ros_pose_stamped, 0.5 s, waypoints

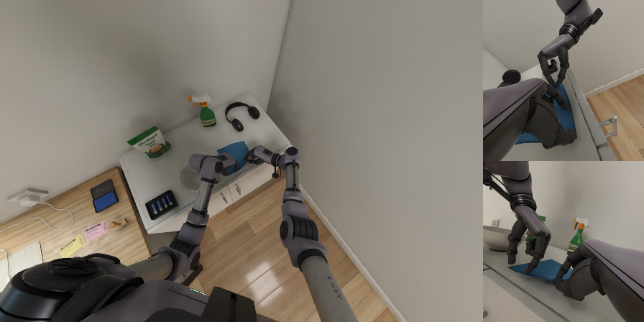R 520 77 88, -17 62 -77, 42 75 51, 0, tips 15 40 123, 21 53 124, 5 45 63, -12 43 56, -28 41 51. L 439 143 82, -10 -11 -99, -84 55 2, 23, tips 15 -20 124, 23 -72 126, 5 -44 74, -11 -40 66, -27 -38 60. Base. Camera 213 16 870, 35 11 -93, 29 -96 0
right_pose: {position: {x: 0.5196, y: 0.0767, z: 0.0882}, orientation: {x: -0.179, y: -0.923, z: -0.307, w: 0.150}}
right_gripper: {position: 0.0000}
right_thumb: {thumb_x: 0.0150, thumb_y: 0.0400, thumb_z: 0.1227}
right_index: {index_x: 0.0210, index_y: 0.0534, index_z: 0.1237}
right_middle: {middle_x: 0.0050, middle_y: 0.0447, middle_z: 0.0627}
right_ring: {ring_x: -0.0117, ring_y: 0.0426, ring_z: 0.0563}
right_little: {little_x: -0.0278, little_y: 0.0405, little_z: 0.0512}
left_pose: {position: {x: 0.4393, y: 0.1428, z: 0.0822}, orientation: {x: 0.476, y: -0.877, z: 0.024, w: 0.068}}
left_gripper: {position: 0.0227}
left_thumb: {thumb_x: 0.0153, thumb_y: -0.0204, thumb_z: 0.1245}
left_index: {index_x: 0.0228, index_y: -0.0724, index_z: 0.1255}
left_middle: {middle_x: 0.0050, middle_y: -0.0438, middle_z: 0.0739}
left_ring: {ring_x: -0.0113, ring_y: -0.0403, ring_z: 0.0660}
left_little: {little_x: -0.0270, little_y: -0.0375, little_z: 0.0600}
base: {forward: 0.0000, left: 0.0000, turn_left: 0.000}

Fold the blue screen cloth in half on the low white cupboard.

right_pose: {position: {x: 0.5203, y: 0.0772, z: 0.0885}, orientation: {x: -0.179, y: -0.922, z: -0.308, w: 0.150}}
right_gripper: {position: 0.0006}
right_thumb: {thumb_x: 0.0162, thumb_y: 0.0448, thumb_z: 0.1207}
right_index: {index_x: 0.0210, index_y: 0.0486, index_z: 0.1218}
right_middle: {middle_x: 0.0050, middle_y: 0.0447, middle_z: 0.0626}
right_ring: {ring_x: -0.0116, ring_y: 0.0426, ring_z: 0.0562}
right_little: {little_x: -0.0276, little_y: 0.0406, little_z: 0.0511}
left_pose: {position: {x: 0.4403, y: 0.1432, z: 0.0760}, orientation: {x: 0.476, y: -0.877, z: 0.024, w: 0.067}}
left_thumb: {thumb_x: 0.0152, thumb_y: -0.0200, thumb_z: 0.1245}
left_index: {index_x: 0.0227, index_y: -0.0721, index_z: 0.1256}
left_middle: {middle_x: 0.0050, middle_y: -0.0437, middle_z: 0.0747}
left_ring: {ring_x: -0.0112, ring_y: -0.0403, ring_z: 0.0659}
left_little: {little_x: -0.0268, little_y: -0.0373, little_z: 0.0595}
